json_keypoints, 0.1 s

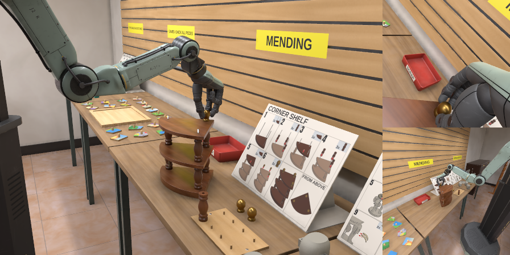R 511 -444 249, 0 -1 -100, 84 -54 1, 19, tips 19 37 148, 31 75 150, 7 75 149, -14 52 67. Base. Camera -750 -599 576, 95 16 -29, 16 -99 0
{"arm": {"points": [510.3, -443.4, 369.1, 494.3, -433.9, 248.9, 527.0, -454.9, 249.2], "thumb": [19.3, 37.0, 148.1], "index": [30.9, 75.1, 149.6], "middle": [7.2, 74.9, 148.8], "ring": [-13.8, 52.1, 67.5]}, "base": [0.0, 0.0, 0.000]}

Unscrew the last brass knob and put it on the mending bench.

{"arm": {"points": [510.7, -445.5, 369.4, 500.0, -440.6, 249.4, 521.9, -450.2, 249.5], "thumb": [20.2, 54.0, 143.0], "index": [29.8, 66.2, 146.4], "middle": [7.8, 67.4, 145.9], "ring": [-13.8, 51.6, 67.4]}}
